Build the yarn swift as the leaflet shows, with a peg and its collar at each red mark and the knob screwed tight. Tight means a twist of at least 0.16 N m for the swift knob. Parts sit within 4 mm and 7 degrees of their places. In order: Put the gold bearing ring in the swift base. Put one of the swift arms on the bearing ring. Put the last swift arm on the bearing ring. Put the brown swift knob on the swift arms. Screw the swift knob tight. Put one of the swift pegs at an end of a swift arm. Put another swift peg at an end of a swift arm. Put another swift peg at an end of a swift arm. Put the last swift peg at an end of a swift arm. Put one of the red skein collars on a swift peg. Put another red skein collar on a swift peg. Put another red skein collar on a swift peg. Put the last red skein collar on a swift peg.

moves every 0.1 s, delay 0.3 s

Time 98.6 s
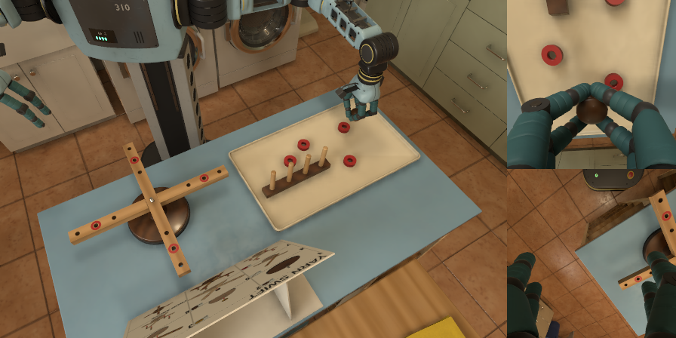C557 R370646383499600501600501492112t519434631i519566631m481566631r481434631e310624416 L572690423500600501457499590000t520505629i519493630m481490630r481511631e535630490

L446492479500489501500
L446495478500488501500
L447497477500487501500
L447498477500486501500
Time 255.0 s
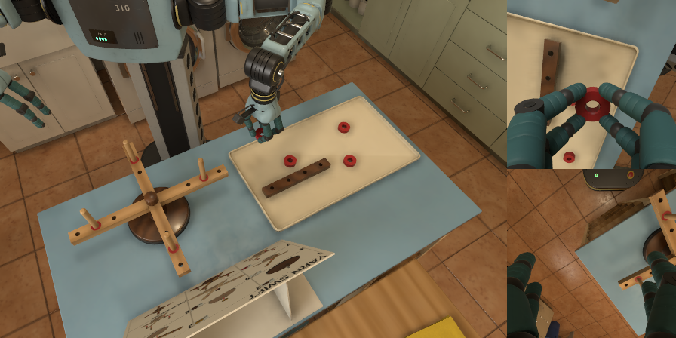C557 R370646383499600501600501492112t519434631i519566631m481566631r481434631e310624416 L504680397500600501433500574011t519515630i519487631m481486630r481516631e542627462

L449483474t498491497i502518492m502516493r502480491
L448489473i502518492m502516493r502480491e479506438
L447493472i502517492m502516493r502480491e475504440
L447497472i502517493m502516494r502480491
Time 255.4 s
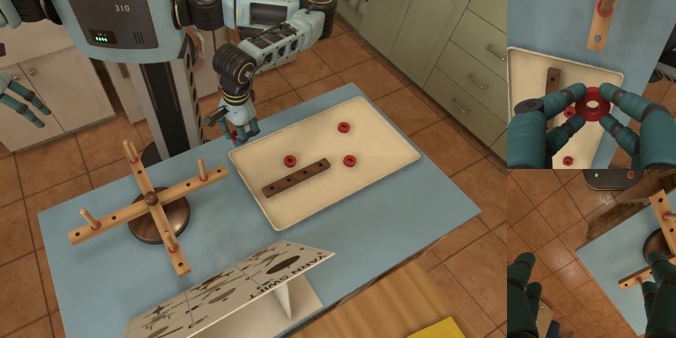C557 R370646383499600501600501492112t519434631i519566631m481566631r481434631e310624416 L491674389500600501433499574011t519515630i519487631m481486630r481516631e540629446

L447499471i502517492m502516493r502480491
L446499470i502517492m502516493r502480491
L446500470i502518492m502516493r502480491
L445499470i502518492m502516493r502480491
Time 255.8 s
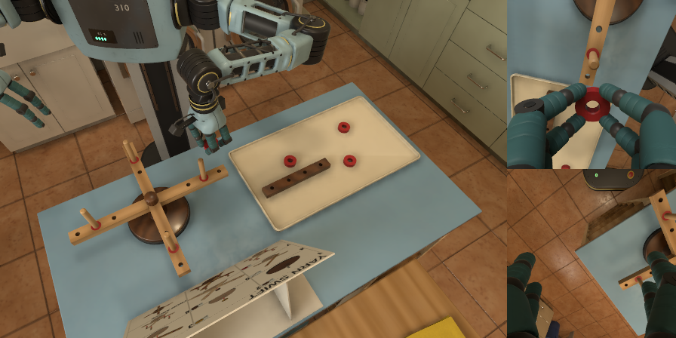C557 R370646383499600501600501492112t519434631i519566631m481566631r481434631e310624416 L472671379500600501433499574012t519515630i519487631m481486630r481516630e530631422

L445499469i502517492m502516493r502480491
L446500469i502517492m502516493r502480491
L447501469i502517492m502516493r502480491
L448500470i502517493m502516493r502480491
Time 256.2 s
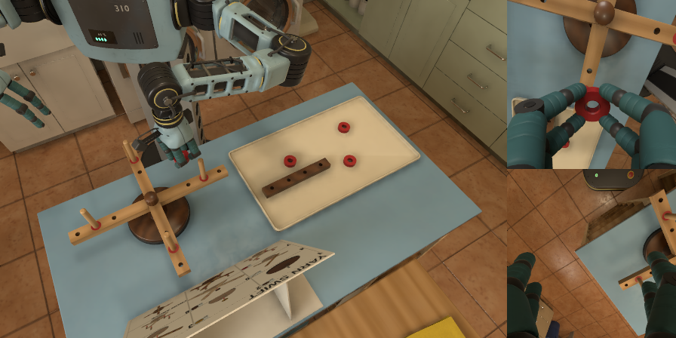C557 R369646383499600501600501492112t519434631i519566631m481566631r481434631e310624416 L457671370500600501433499574012t519515630i519487631m481486630r481516630e519632411

L449499470i502517493m502516493r502480491e448492476
L449500470498500501500i502517493m502517493r502480491
L449501470i502518492m502517493r502480491
L450501470i502518492m502517493r502480491
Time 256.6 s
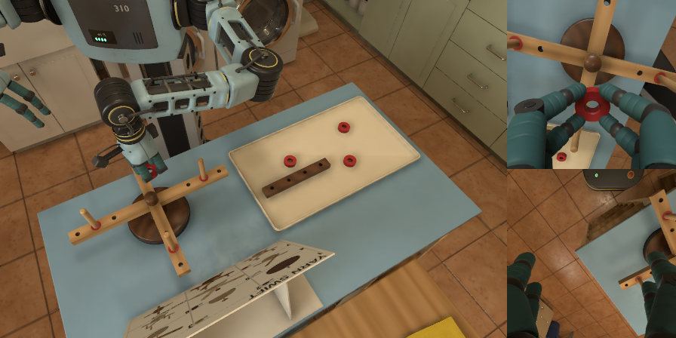C557 R369646383499600501600501492112t519434631i519566631m481566631r481434631e310624416 L440671360500600502433499574012t519515630i519487631m481486630r481516630e503632399

L452502470i502518492m502517493r502480491
L456503474i502518492m502517493r502480491
L461504478i502518492m502517493r502480491
L469506483i502518492m502517493r502480491
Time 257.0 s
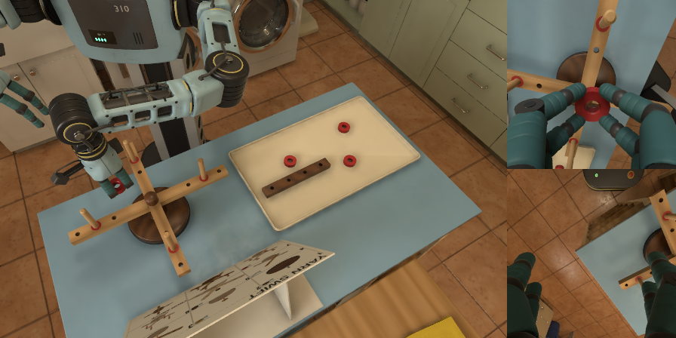C557 R369646383499600501600501492112t519434631i519566631m481566631r481434631e310624416 L421671349500600502433499574012t519515630i519487631m481486630r481516630e480629393

L477508487i502518492m502517493r502480491
L486509490i502518492m502517493r502480491
L493509494i502518492m502517493r502480491
L498507497i502518492m502517493r502480491
